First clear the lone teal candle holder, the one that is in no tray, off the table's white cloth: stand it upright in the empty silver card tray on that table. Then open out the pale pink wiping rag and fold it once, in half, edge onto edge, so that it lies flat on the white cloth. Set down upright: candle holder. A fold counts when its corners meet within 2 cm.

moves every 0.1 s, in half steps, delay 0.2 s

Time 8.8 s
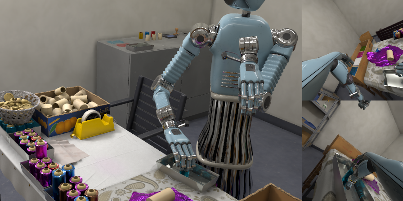C521 R544688570509596472529471409055t516553628i525625628m507626627r489624623l472627606e523650690 L591620567500600500509500600108t516477626i525345627m507345627r489344622l472344603e623638630

Rt500501500m500499500
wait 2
R500490500 Lt500492501i500512500m500512500r500512500l500506503
R499476502 Lt500490502l500509503
R499454502 Lt500489500i500512500m500512500r500512500
R497438501e499500502 Li500505500m500505500r500505500l500505500
R484432505502502501500e491494501 Li500503500m500503500r500503500l500504500
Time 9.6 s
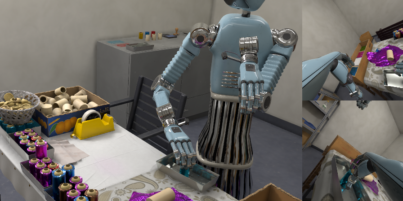C521 R544685570509596472529471409054t516554628i525625628m507625627r489625622l472628606e523650690 L591620567500600500509500600097t516469628i525356627m506356627r489355622l472353607e623638630

R465436510502504501500t500497500i500503500m500503500r500503500l500503500e479486506
R440448516504506501500e467476512 L493498502498504499500t500496499i500501500m500501500
R421460522506508500500e460470518 L485500506497508501500e511502493
R412468526506510500500r500501500 L475500511496516501500t500499500i500502500m500501500e521504488
R408470524506512500500 L464498513495524503500t500497500i500503500m500502500e525504487
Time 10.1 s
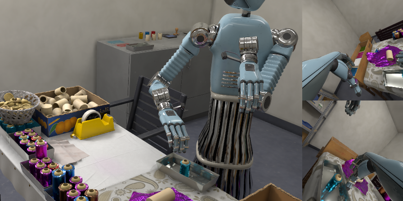C521 R534669573508596474526473407059t516551628i525627628m507627627r489627623l472631606e519647692 L590620568500600499511501599087t516464627i525360627m506360627r489359622l472357607e623638630

R405470526506512500500 L456498517493528502500t500499500i500499500m500501500e527504488
R405472526508512501500 L451500520492532504500i500499500m500499500e527504488
R405472526508512503500 L449500519492534504500m500499500e528504486
R403470525508512503500 L450500517491534503500e530500485
R403472525508512501500 L449498519491534503500e531496483
